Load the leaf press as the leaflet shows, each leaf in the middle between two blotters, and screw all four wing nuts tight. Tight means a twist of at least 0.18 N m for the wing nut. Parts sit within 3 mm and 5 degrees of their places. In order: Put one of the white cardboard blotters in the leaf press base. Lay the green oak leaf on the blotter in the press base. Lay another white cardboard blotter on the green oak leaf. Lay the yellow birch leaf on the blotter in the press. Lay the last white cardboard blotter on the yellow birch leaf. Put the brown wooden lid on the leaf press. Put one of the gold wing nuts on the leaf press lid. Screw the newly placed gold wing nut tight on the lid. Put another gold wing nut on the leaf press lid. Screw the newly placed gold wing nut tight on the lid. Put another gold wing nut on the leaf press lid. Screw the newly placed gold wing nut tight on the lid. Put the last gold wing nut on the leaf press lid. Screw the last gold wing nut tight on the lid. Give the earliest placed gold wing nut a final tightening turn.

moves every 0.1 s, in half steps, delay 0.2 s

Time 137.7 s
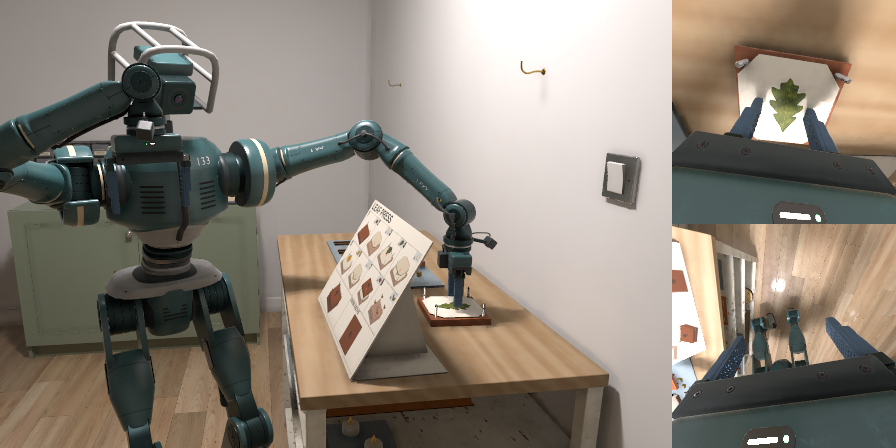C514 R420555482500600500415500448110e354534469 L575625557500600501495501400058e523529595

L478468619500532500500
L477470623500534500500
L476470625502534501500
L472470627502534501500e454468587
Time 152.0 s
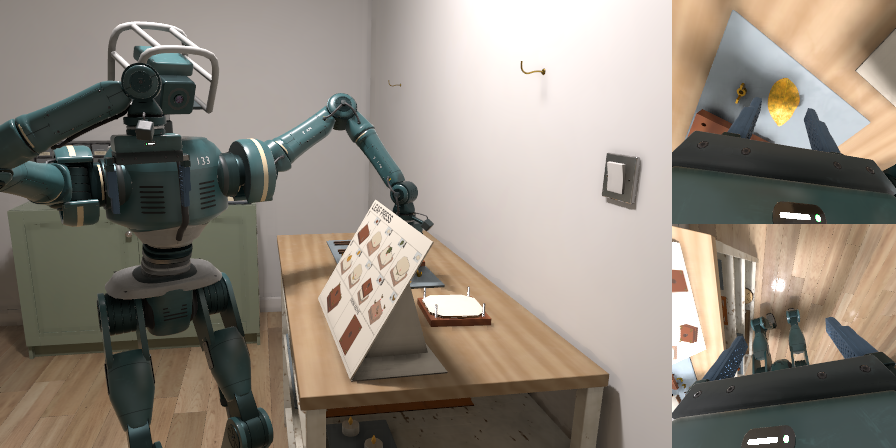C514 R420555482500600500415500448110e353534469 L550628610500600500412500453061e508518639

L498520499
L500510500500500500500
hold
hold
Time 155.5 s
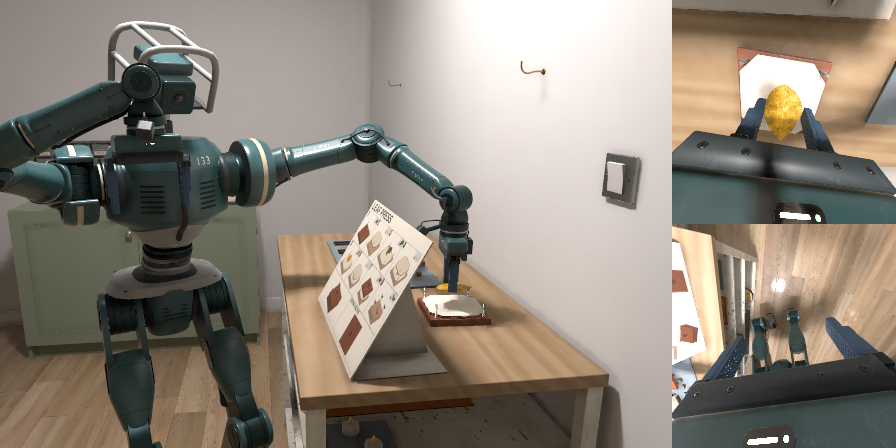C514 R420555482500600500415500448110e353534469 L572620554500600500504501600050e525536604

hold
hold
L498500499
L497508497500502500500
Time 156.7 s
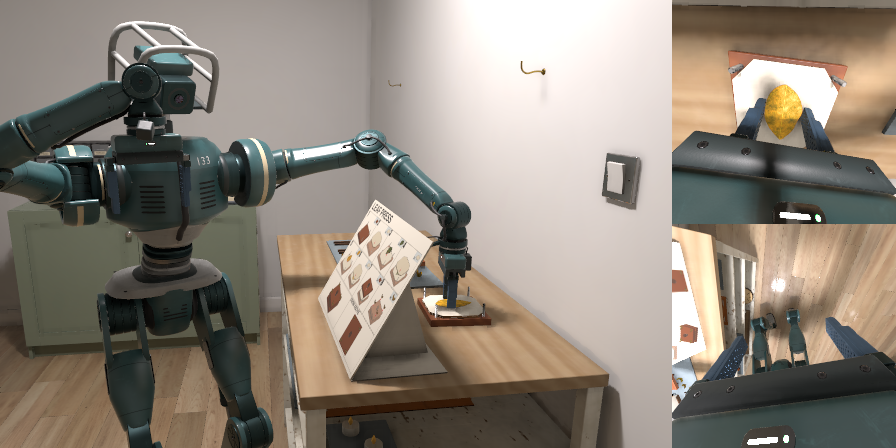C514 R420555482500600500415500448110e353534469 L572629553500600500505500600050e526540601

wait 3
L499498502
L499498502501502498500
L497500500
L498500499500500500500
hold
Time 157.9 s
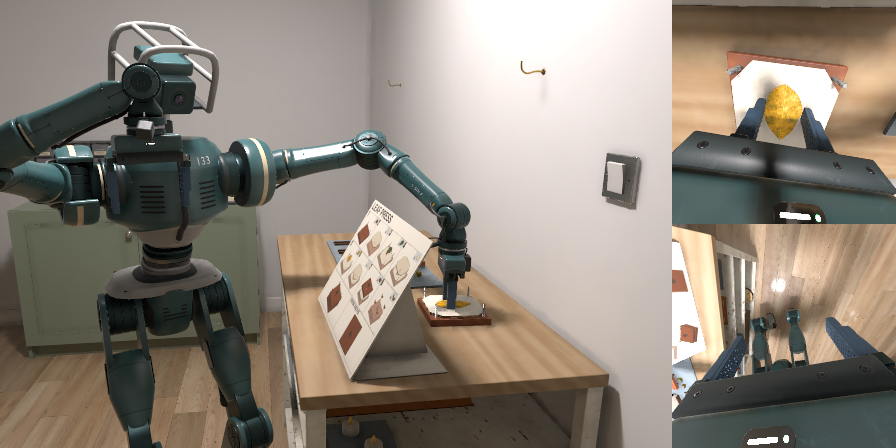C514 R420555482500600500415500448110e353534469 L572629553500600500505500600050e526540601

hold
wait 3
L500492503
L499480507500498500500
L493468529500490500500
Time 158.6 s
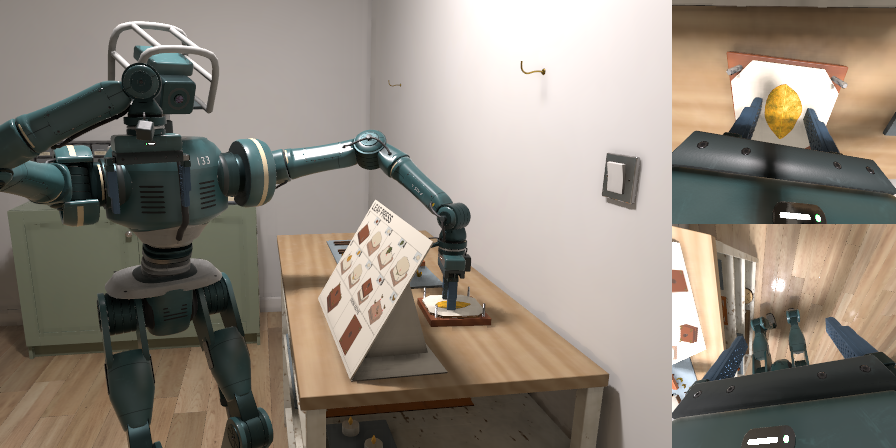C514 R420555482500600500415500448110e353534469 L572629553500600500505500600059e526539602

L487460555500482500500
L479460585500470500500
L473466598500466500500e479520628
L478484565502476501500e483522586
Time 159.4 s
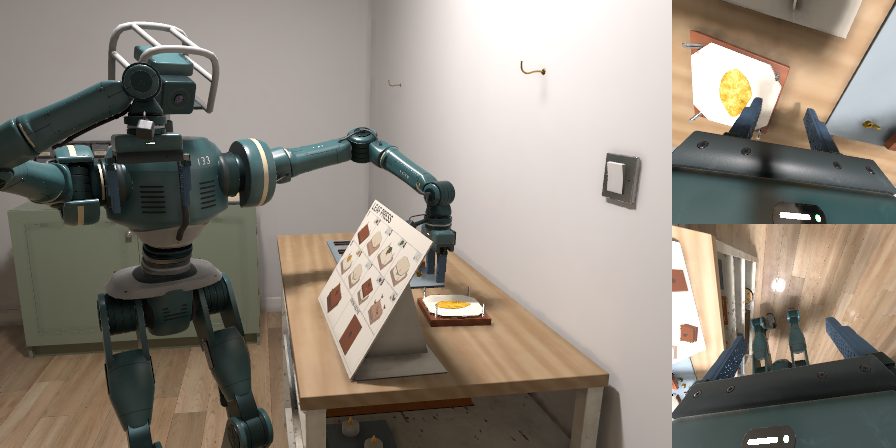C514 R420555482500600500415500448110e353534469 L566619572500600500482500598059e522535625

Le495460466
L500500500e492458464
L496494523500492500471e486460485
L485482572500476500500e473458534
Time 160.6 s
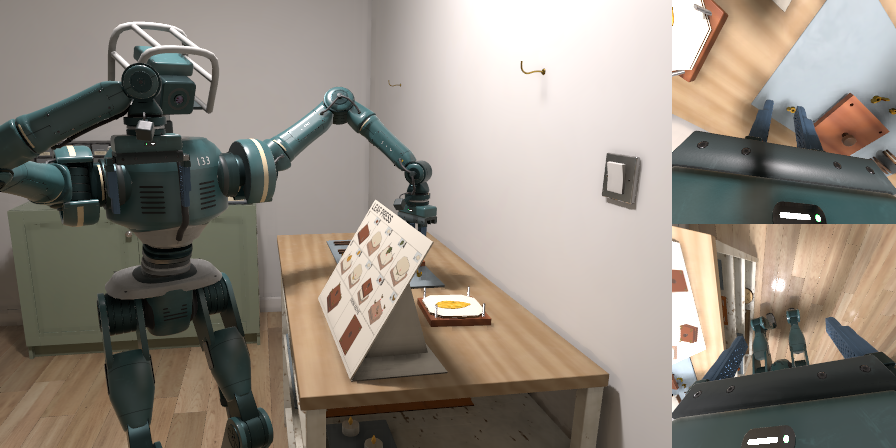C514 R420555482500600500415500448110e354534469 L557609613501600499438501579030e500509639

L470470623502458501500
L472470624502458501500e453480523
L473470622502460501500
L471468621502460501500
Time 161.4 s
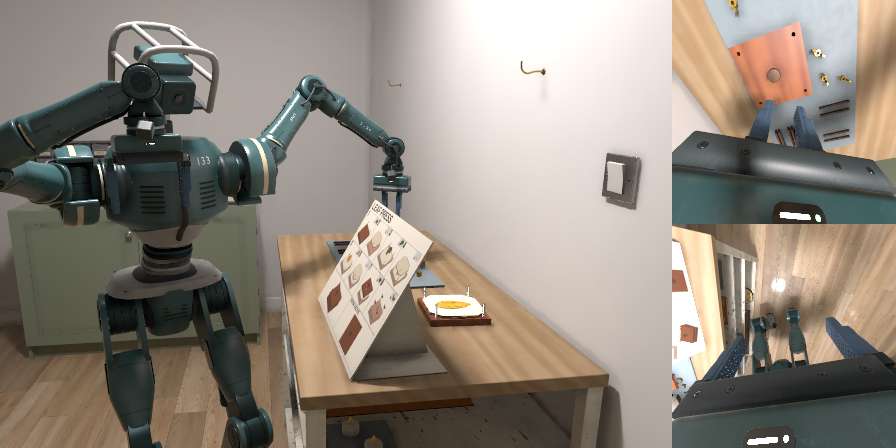C514 R420555482500600500415500448110e353534469 L545596664501600499404501530030e481503651

L473470620503460500500e490518523
L477474612502462501500e496524526
L481486592500468500500e503526524
L486504565500478500500
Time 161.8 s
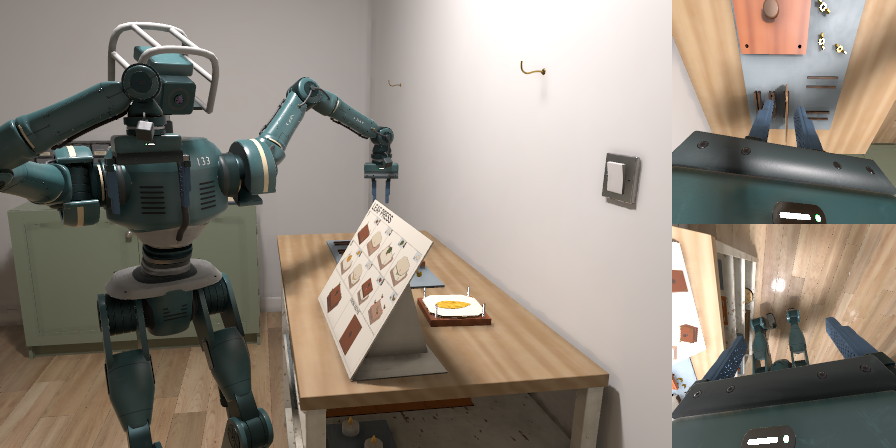C514 R420555482500600500415500448110e353534469 L539590688501600500400501501030e479506655

L491514537502488501500
L497516516
L500512503
hold
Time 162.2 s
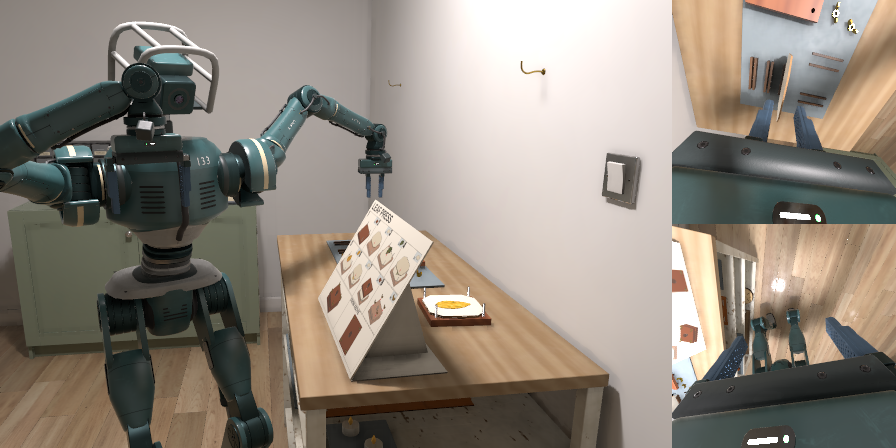C514 R420555482500600500415500448110e353534469 L537590700500600500401500487030e480510658

hold
hold
L500508500
L500518500
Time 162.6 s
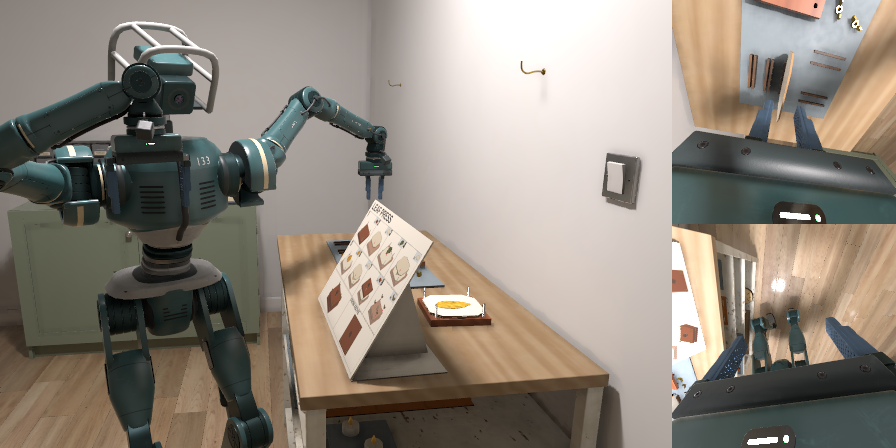C514 R420555482500600500415500448110e353534469 L537592700500600501401500487030e481511658

L498530499498500499500
L498538499
L498542499
L500538500
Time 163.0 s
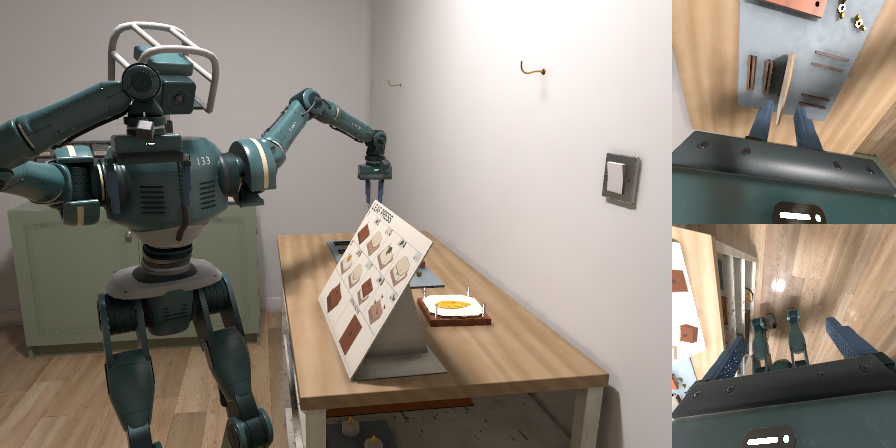C514 R420555482500600500415500448110e354534469 L537597700501600500401501487030e481513660

L500528500
L498516499
hold
L500502500
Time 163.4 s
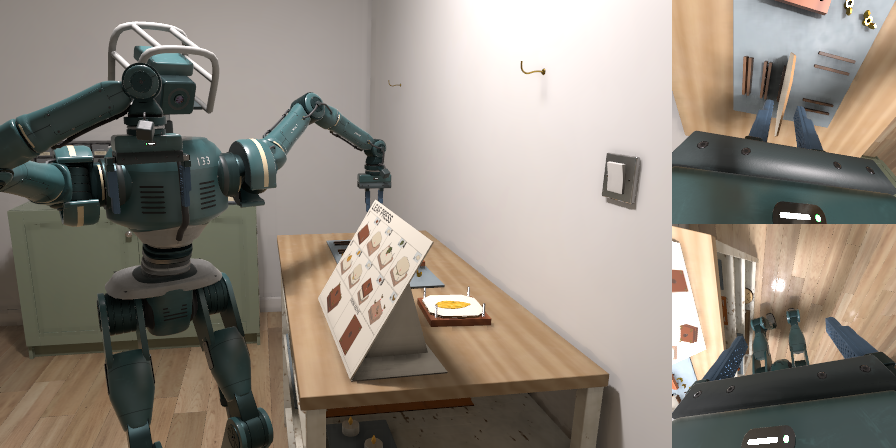C514 R420555482500600500415500448110e354534469 L537603700501600500401501487030e482515661

L502500501
L502500501500500500470
hold
hold
hold
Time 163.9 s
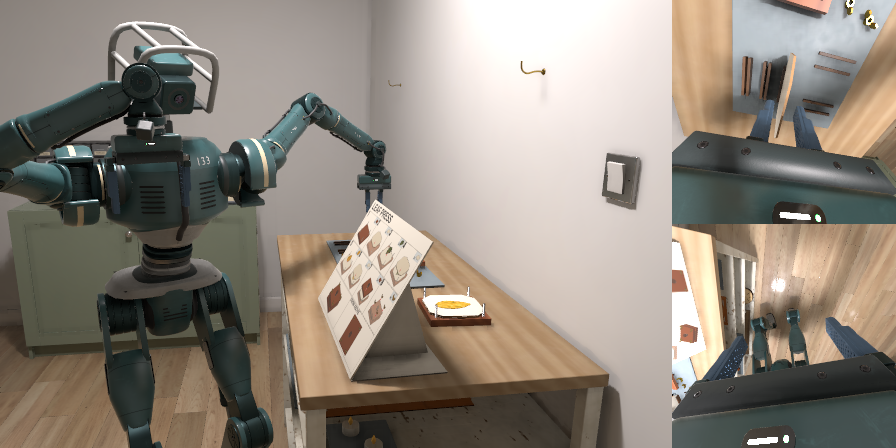C514 R420555482500600500415500448110e353534469 L537603700501600500401501487019e482515661

hold
hold
hold
hold
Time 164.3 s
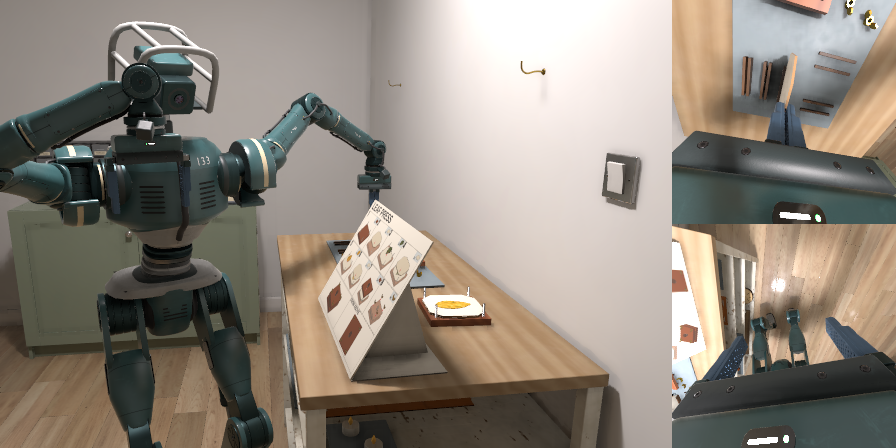C514 R420555482500600500415500448110e353534469 L537603700501600500401501487002e482515661

L500480500
L500458500
L504430493500496503500
L508416478500492506500
L519426448497482513500
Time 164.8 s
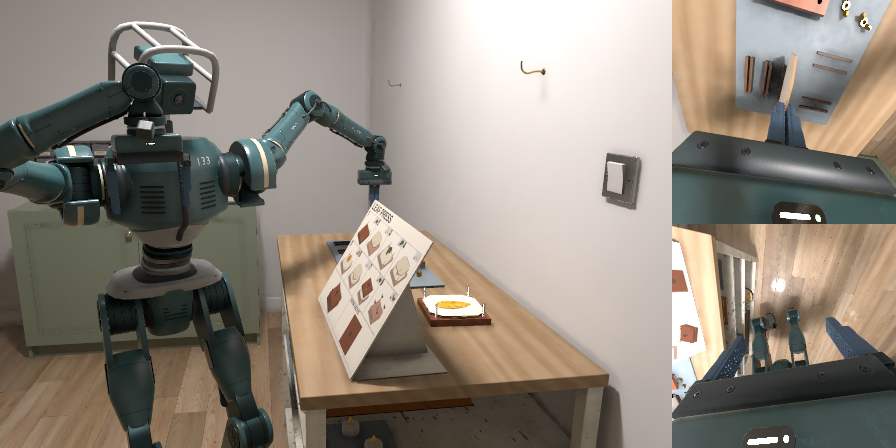C514 R420555482500600500415500448110e354534469 L537595700500600500401500486002e481512659

L531448416494472519500
L542482391492464525500
L546506381489460528500e573508447
L545516375486460528500
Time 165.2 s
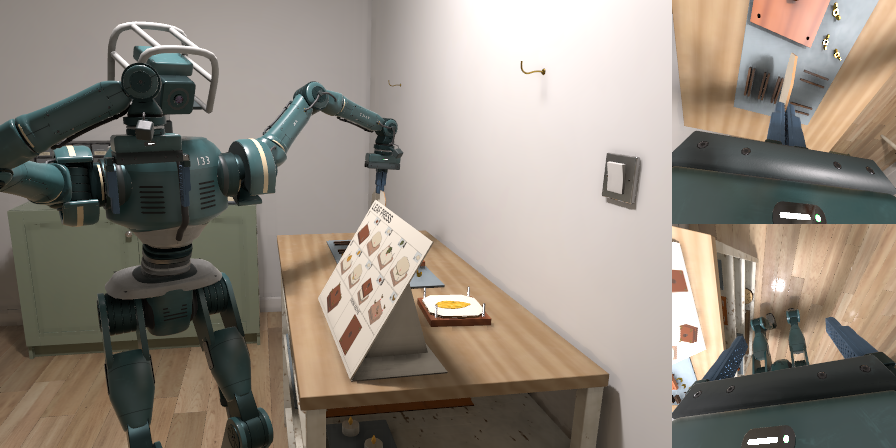C514 R420555482500600500415500448110e353534469 L543584684488599496406488469002e488507650

L547516373485460527500
L544518374483460525500
L542520372482458524500
L542520372480458520500
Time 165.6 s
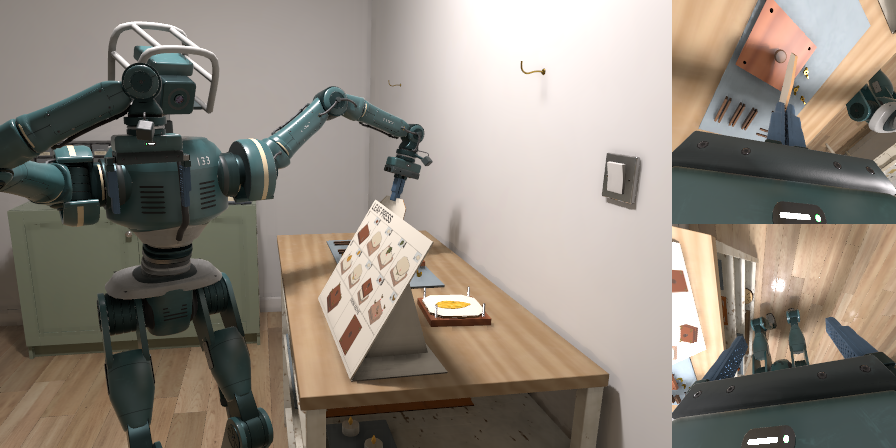C514 R420555482500600500415500448110e353534469 L552587658472594481423466446002e502512641

L541518371479458518500
L538514371476458519500e530532484
L534512370474458517500
L532510366474458515500
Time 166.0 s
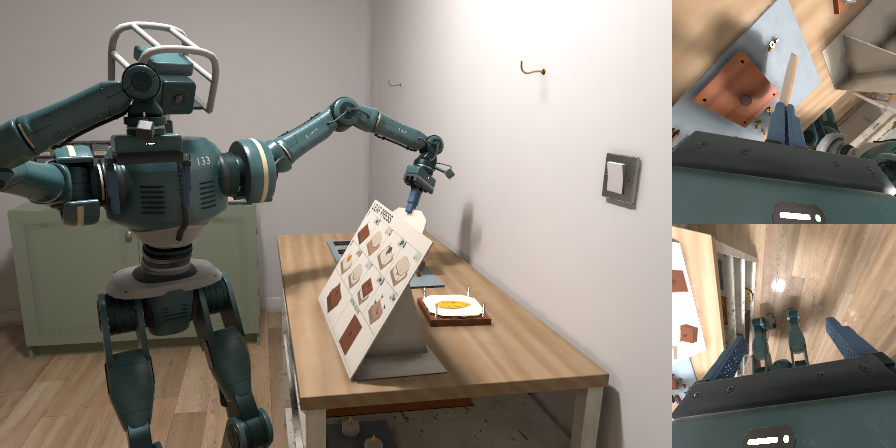C514 R420555482500600500415500448110e353534469 L560591631467585459448447433002e509520638

L532508363473460513500
L530510362472460510500
L530514362471458509500e507510498
L527512362471456506500e504506498
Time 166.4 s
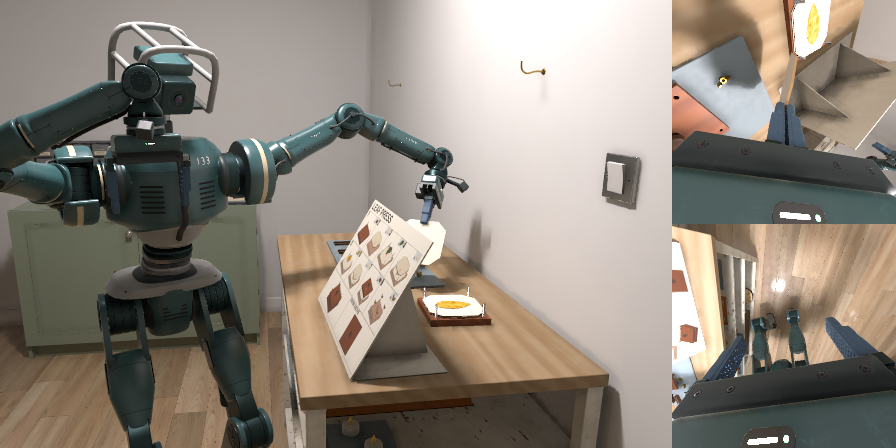C514 R420555482500600500415500448110e353534469 L566593603474572436474431433002e512523637

L526512366470458503500
L523510374472460502500
L520510385473464500500
L514516414480472499500
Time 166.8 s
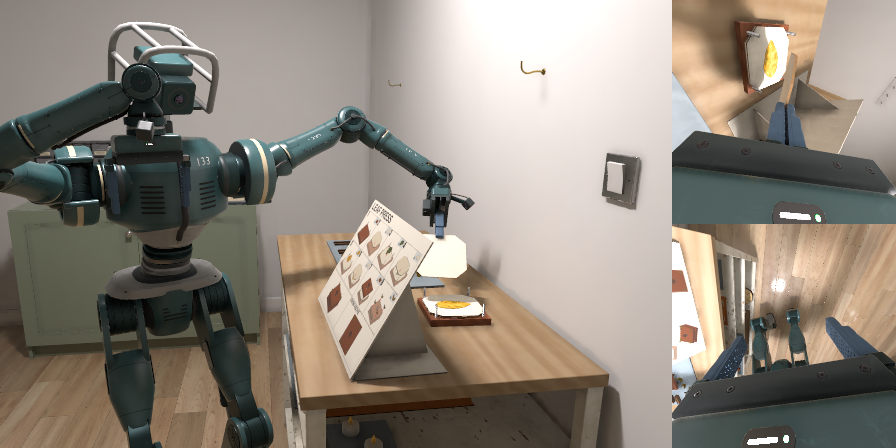C514 R420555482500600500415500448110e354534469 L572596576492556417496417444002e513526637

L509522447489482498500
L504520477494490498500
L501516493
hold
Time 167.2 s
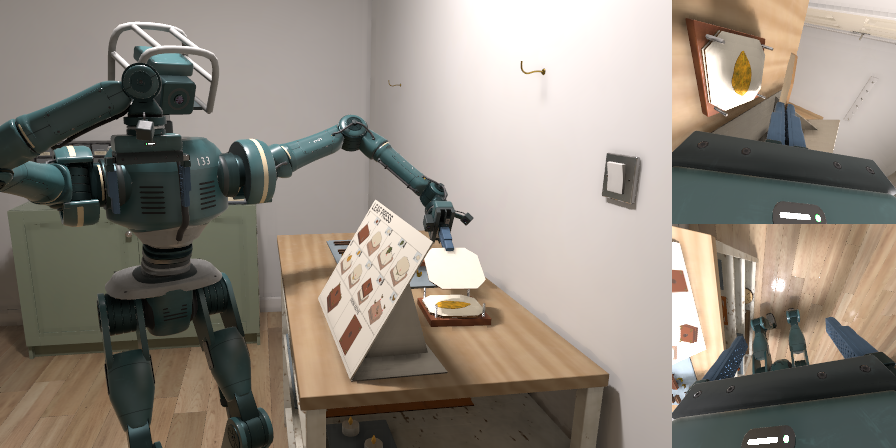C514 R420555482500600500415500448110e354534469 L573600563505547412503412453002e515532639

hold
hold
L503516505
L506532508
L503552508502500501500
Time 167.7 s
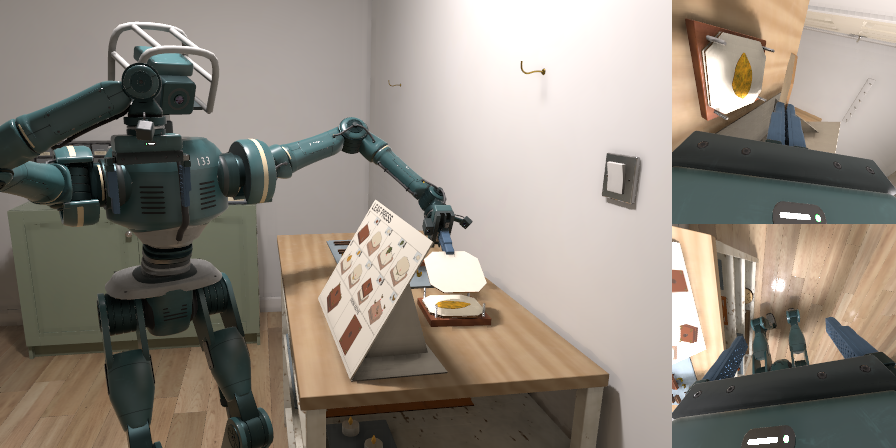C514 R420555482500600500415500448110e354534469 L573601563505547412503412453002e515534639

L500560506
L500550503
L500530500
L501514496
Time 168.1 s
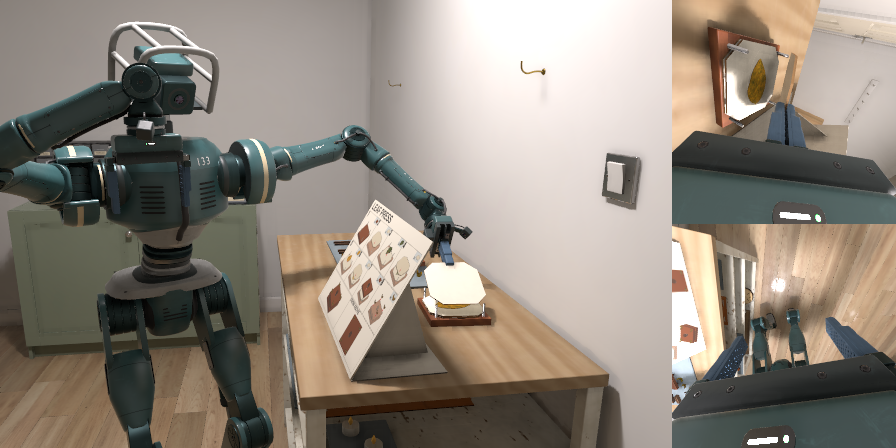C514 R420555482500600500415500448110e354534469 L574611564505547412504412453002e517542639

L501506493
hold
L500500497500500500522
hold
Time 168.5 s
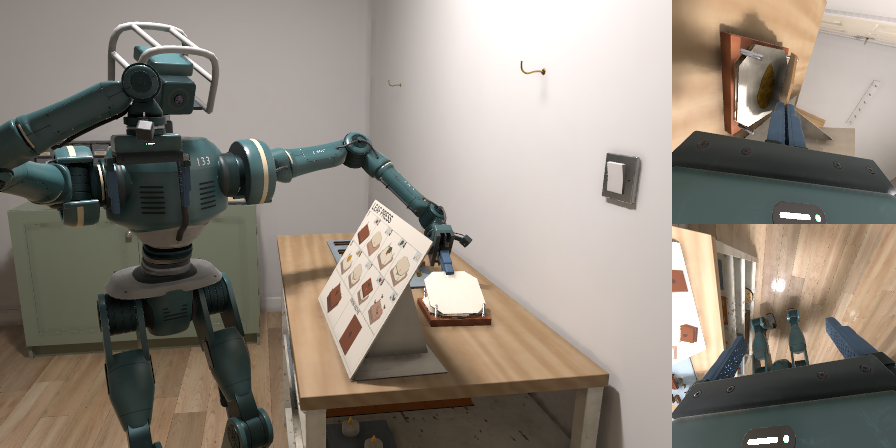C514 R420555482500600500415500448110e354534469 L574614563505548412503412453002e517544639

hold
hold
hold
hold
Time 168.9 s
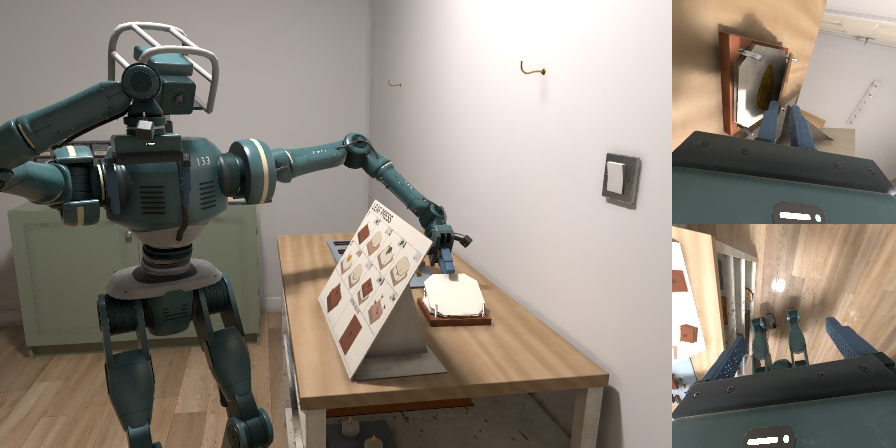C514 R420555482500600500415500448110e354534469 L574614563505548412503412453024e517544639

L500502500
L500510503506500500500
L499518507514500499500
L499526510520500501500
L499530513523500501500
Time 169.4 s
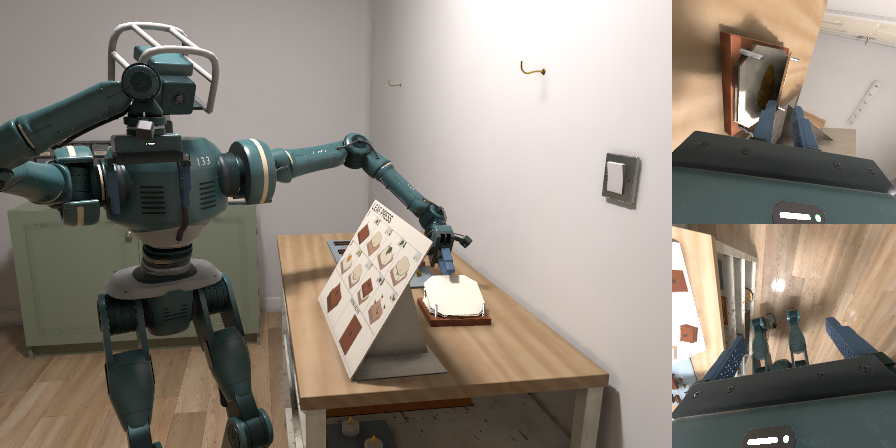C514 R420555482500600500415500448110e354534469 L574616564505550413503413450024e517544639

L501532511524500503500e507488482
L499530510526500501500
L501528508523500501500
L499524504517500502500
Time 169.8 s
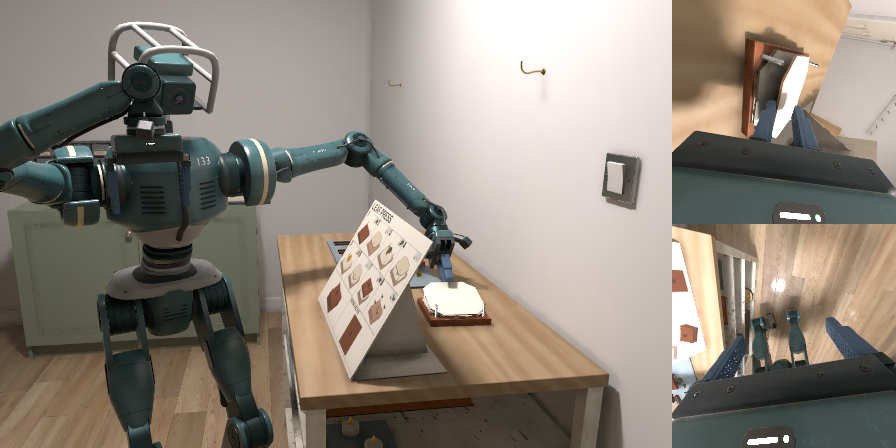C514 R420555482500600500415500448110e354534469 L574622566504563423504423437024e519541636

L501514508510500501500
L499504513
L499498520
L497496521
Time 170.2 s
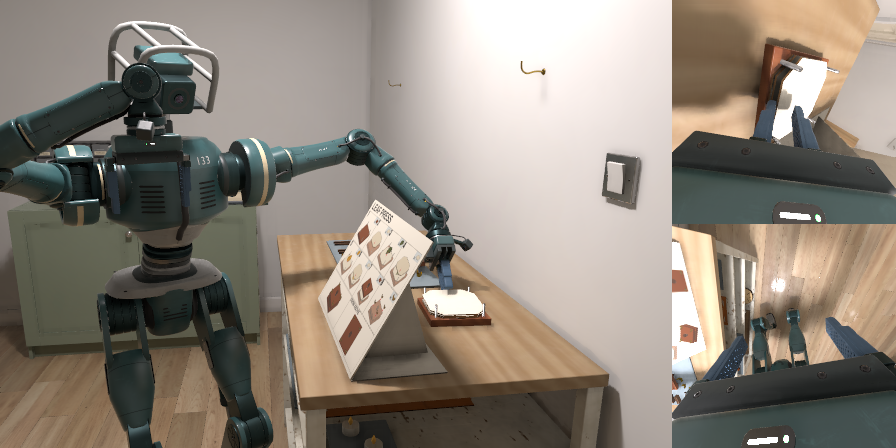C514 R420555482500600500415500448110e353534469 L574626567504571430505430429024e519540634

L498496514
hold
hold
hold
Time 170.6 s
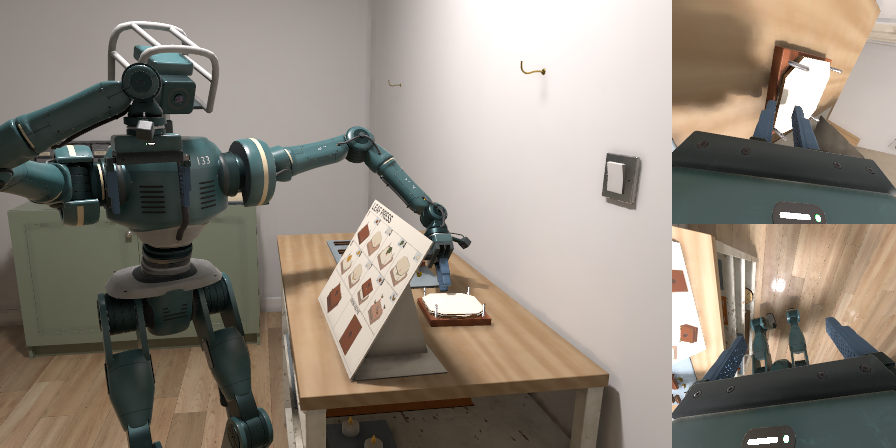C514 R420555482500600500415500448110e353534469 L574625571504571430504430429024e519539635

L500490500
L499478502
L493466515506510500500
L484464537511522499522
L476470570520538499500
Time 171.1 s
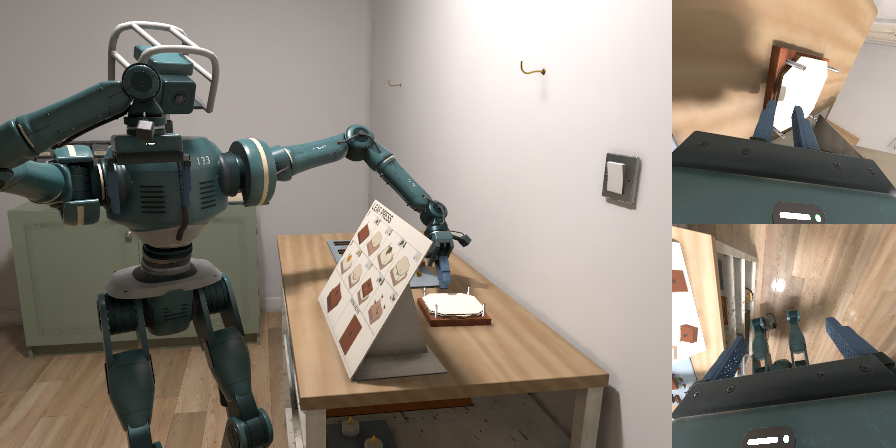C514 R420555482500600500415500448110e353534469 L573622571504571430504430429024e518535635

L466482597527552497500
L463490616532562494500
L460490622533566489500
L460490625533566486500
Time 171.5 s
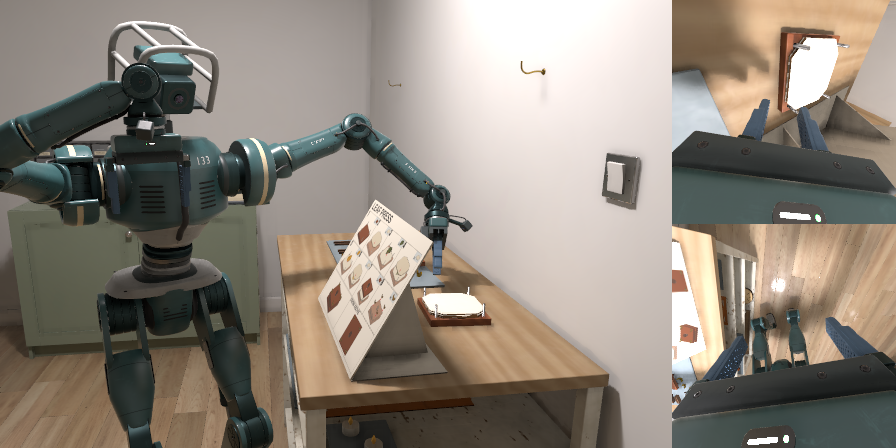C514 R420555482500600500415500448110e353534469 L568617587486581443480442421046e516528633

L462488623531566482500e478452492
L463488624528568480500e471448496
L468484626525568477500e464446505
L470484625522568472500
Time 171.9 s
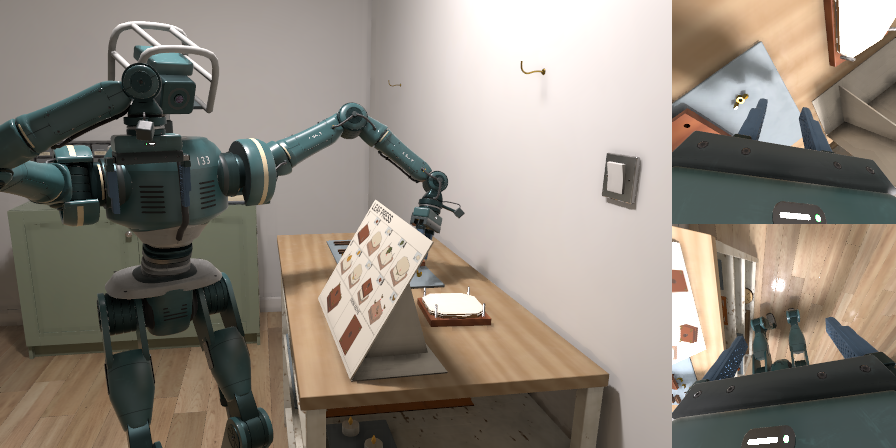C514 R420555482500600500415500448110e354534469 L560615612477593472439464429046e511518632

L472488624519566472500
L475492611514560472500
L479498594511552475500
L485508566506538481500
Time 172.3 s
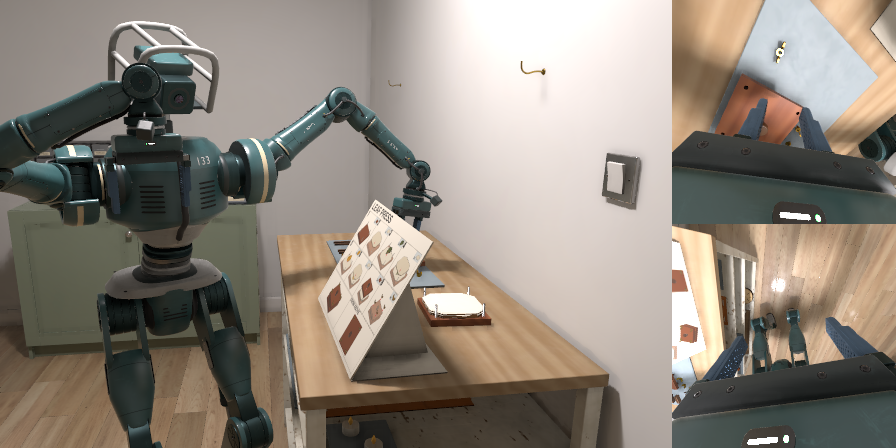C514 R420555482500600500415500448110e353534469 L554612638489599495408488463046e501509638

L490516539504522490500
L496518517501510496500
L500514506
L502508501
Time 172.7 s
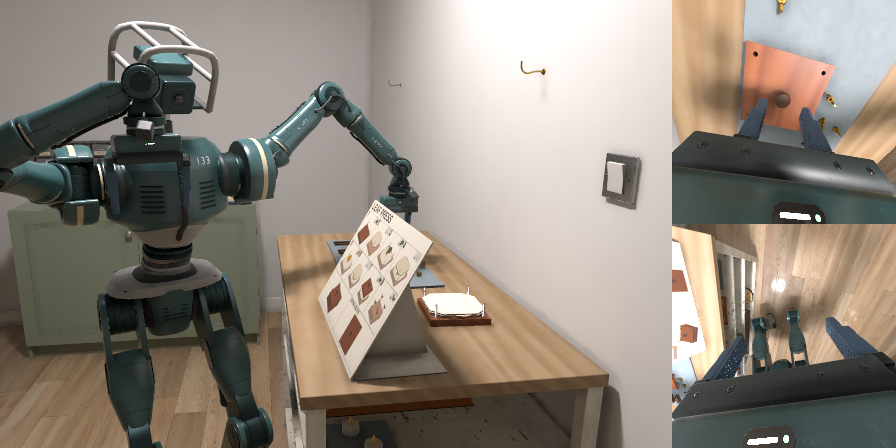C514 R420555482500600500415500448110e353534469 L551614650500600500401500486046e497508643

hold
hold
hold
L500512497
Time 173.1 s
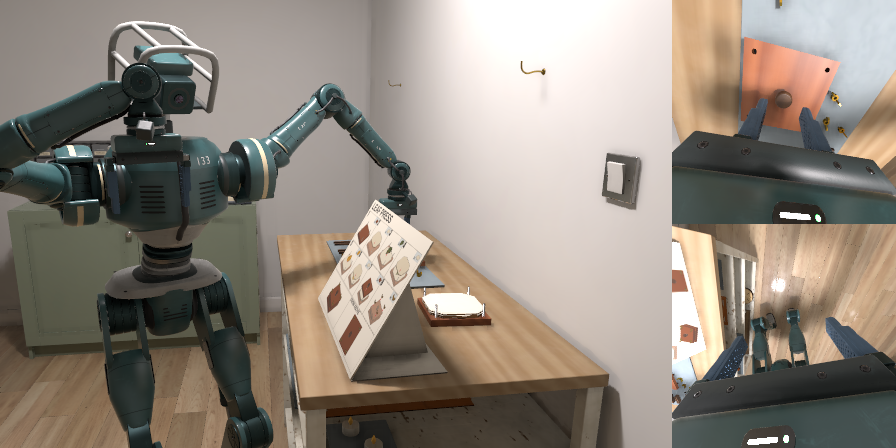C514 R420555482500600500415500448110e353534469 L551615650500600500401500486046e497509643

L500528497
L501544498
L502548501
L500540500
L500526500
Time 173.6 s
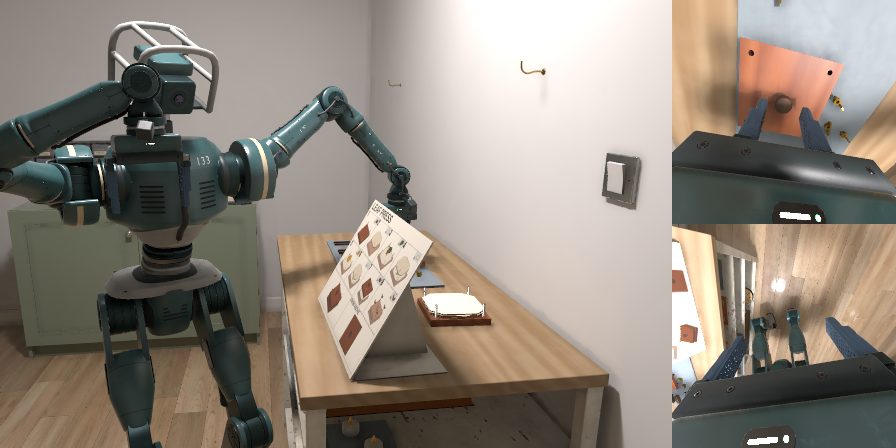C514 R420555482500600500415500448110e353534469 L551622650500600500401500486046e500513644

L500512500
hold
hold
L500500500501500498460
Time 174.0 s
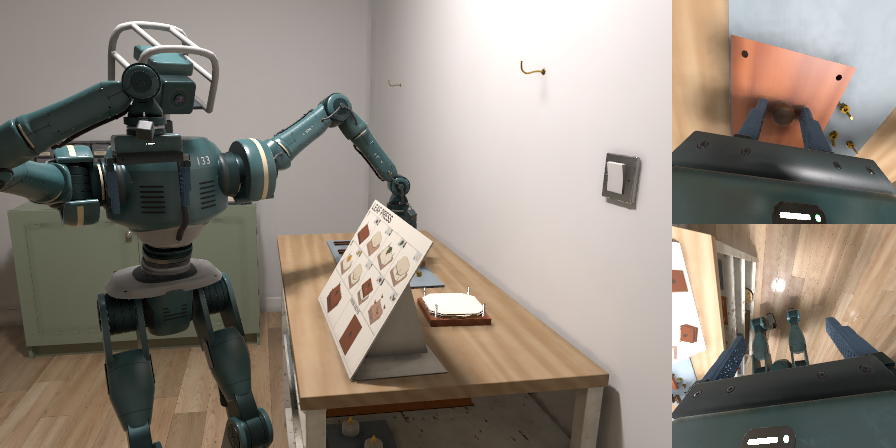C514 R420555482500600500415500448110e353534469 L551626650500600500401500486046e502515644

L500500500501500498460
L500500500500500500460
L500500500500500500463
hold
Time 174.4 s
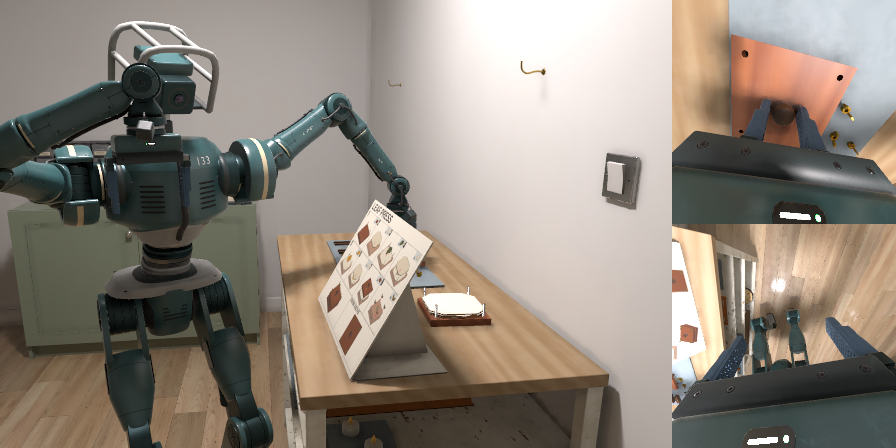C514 R420555482500600500415500448110e353534469 L551626650501600501401501486028e502515644

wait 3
L501494498
L502486494
L507474474
L512468450500502500500
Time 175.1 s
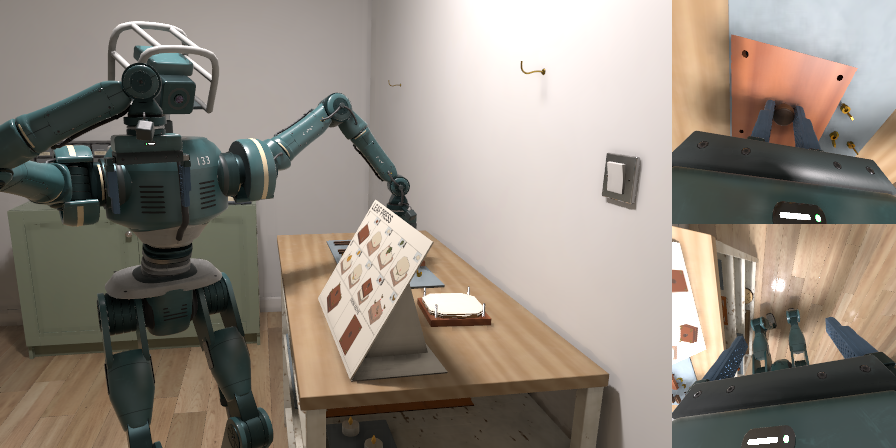C514 R420555482500600500415500448110e353534469 L551626650501600501401501486027e502514644

L521470421e513480458
L527476399500502500500
L529484387
L530484386500504500500
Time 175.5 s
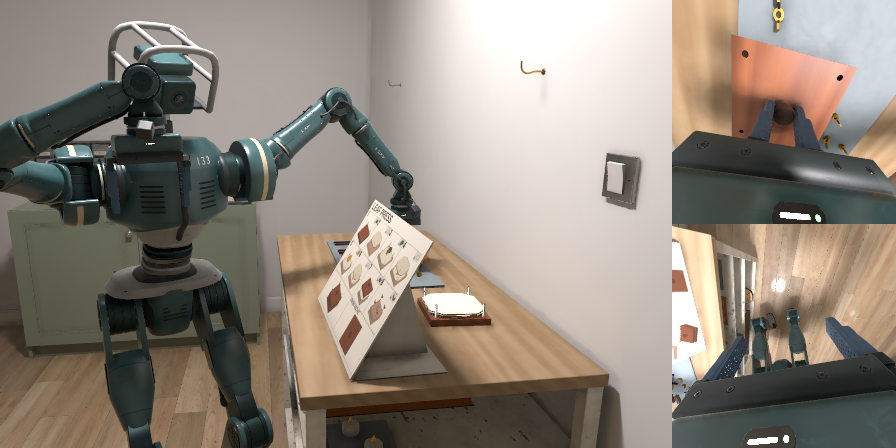C514 R420555482500600500415500448110e354534469 L555620638501600501401501487027e504510636

L530484386
L529484385
L527484383498502499500e524502442
L527484383e525506437
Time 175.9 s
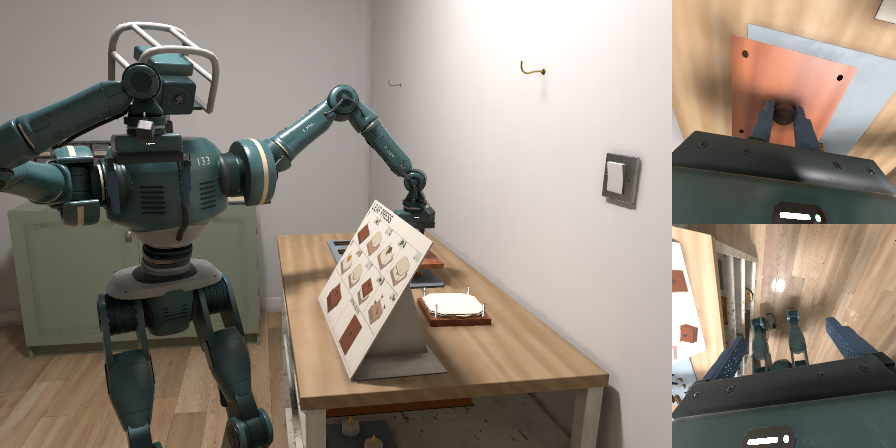C514 R420555482500600500415500448110e354534469 L561617614500600501401501489027e509510625

L530484383498504499500e525512434
L533486383e524518433
L530486383e522520429
L525486383500502500500e519520426
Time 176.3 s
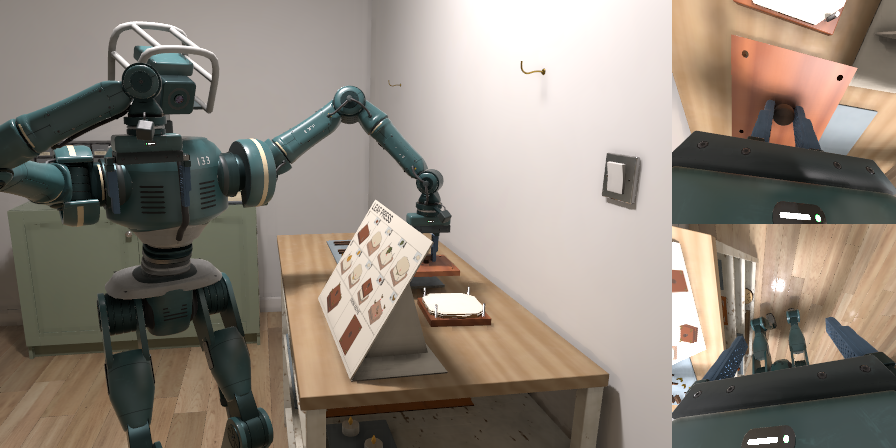C514 R420555482500600500415500448110e354534469 L567614590501600501400501491027e514512611

L523488388498504499500
L521496396498504499500e517534444
L517512419e518540455
L513524442e518540468
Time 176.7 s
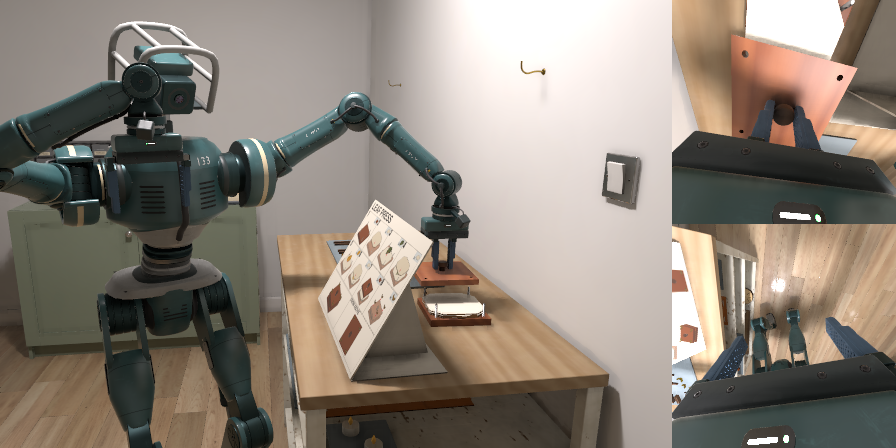C514 R420555482500600500415500448110e354534469 L572612566501600501400501493027e518518597

L508526470e515532486
L505520488
L501510498
hold
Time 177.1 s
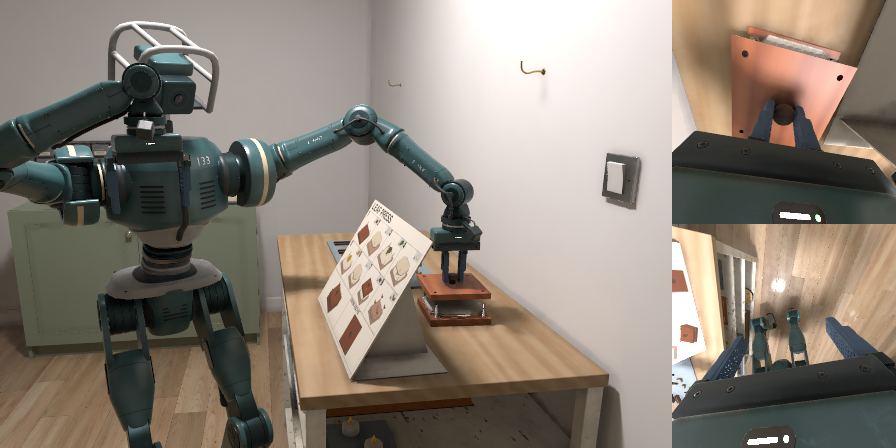C514 R420555482500600500415500448110e354534469 L574617555501600501400501493027e521525593

hold
L500498500
hold
L500500494
L501500487
L500500484
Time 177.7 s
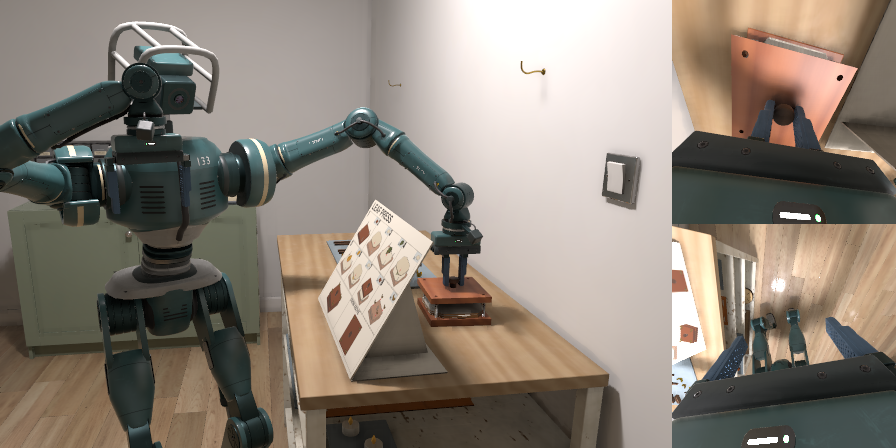C514 R420555482500600500415500448110e354534469 L574618555501600501400501493027e521525592

L499502486
L499504492
L500506497
L500504497
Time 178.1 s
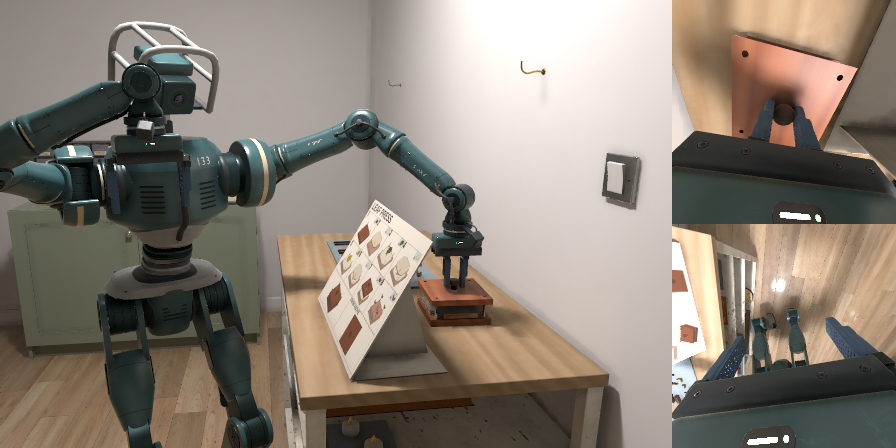C514 R420555482500600500415500448110e353534469 L574618552501600501400501493027e521526590

L500504497
L500504497
L501506498
hold
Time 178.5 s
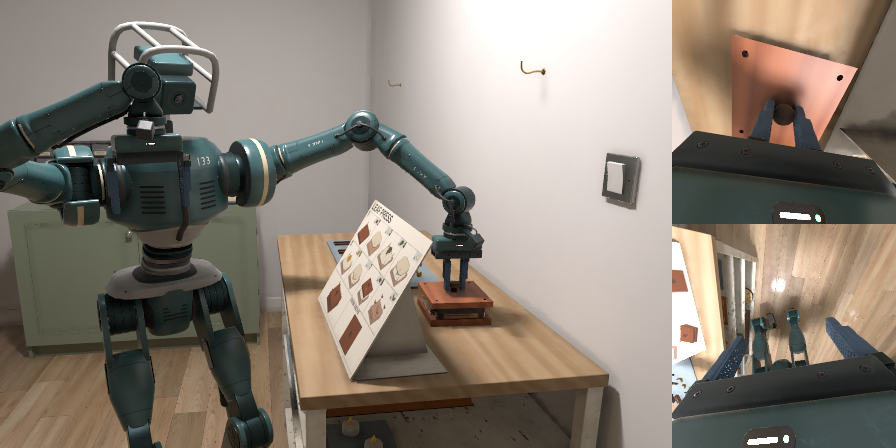C514 R420555482500600500415500448110e353534469 L574620552501600501400501493027e521527589

L500500500
hold
hold
L500506500
L500512500
